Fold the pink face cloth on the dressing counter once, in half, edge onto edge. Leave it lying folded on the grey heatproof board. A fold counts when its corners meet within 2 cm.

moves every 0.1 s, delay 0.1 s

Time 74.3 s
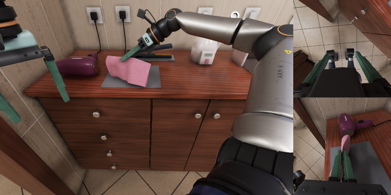C539 R476557383421561506521519596004e577525329 L445550303499600500572500570080e426504236

R505511523490500503500e484512513
R505512522491500502500e484515513
R505513521493501502500e485513511
R504513519495501501500e484509510
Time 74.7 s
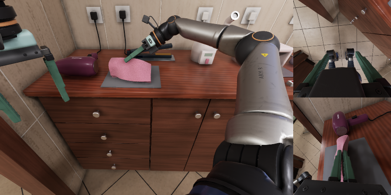C539 R479562392419558497520533592004e570530335 L445549303499600500572500570080e426504236

R504514517496500501500
R504515515497500501500
R503515513497500501500
R502513510
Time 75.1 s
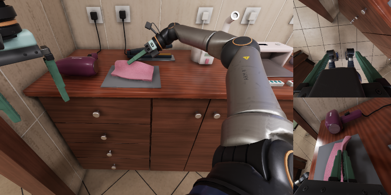C539 R480569399418557494520538590004e563533339 L445549303499600500572500570080e426504236

R501512507498500500500
R501511505
R501507503
hold
